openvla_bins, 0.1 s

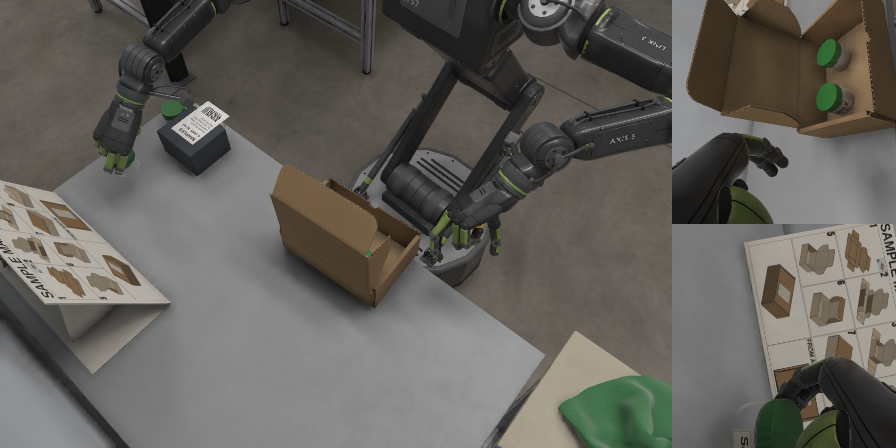R -468 -142 1177, -44 41 80, -14 85 -51, 46, tips 15 12 124, 24 74 126, 5 71 125, -10 40 59, -21 39 54. L 229 46 959, 3 86 50, 100 -4 1, 83, tips 15 3 124, 24 -96 125, 7 -95 126, -10 -40 66, -21 -39 59. Base. Camera 1801, -2 -53 -85

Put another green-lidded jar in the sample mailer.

135 118 121 128 128 128 81 128 128 128 128 128 128 128 128 128 128 128 128 128 128 128 128 128 128 128 128 128 222 128 128 128 128 128 128 128 128 128 128 128 128 128 128 128 128 128 128
